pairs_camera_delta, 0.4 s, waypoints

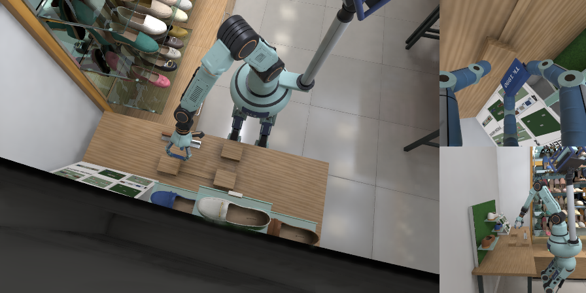R -186 36 1202, -21 68 70, -20 67 -71, 55, tips 0 -41 147, 30 12 147, -31 11 146. Base. Camera 1291, -1 -34 -94

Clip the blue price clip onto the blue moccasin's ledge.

position x=+23 y=+73 z=-67 rotation rx=-6.5 ry=+3.9 rz=-3.1 grip=-15 thumb thumb_x=+0 thumb_y=+0 thumb_z=+0 index index_x=-18 index_y=-3 index_z=-5 middle middle_x=+18 middle_y=-3 middle_z=-5 | base forward=+0 left=+0 turn_left=+0.0
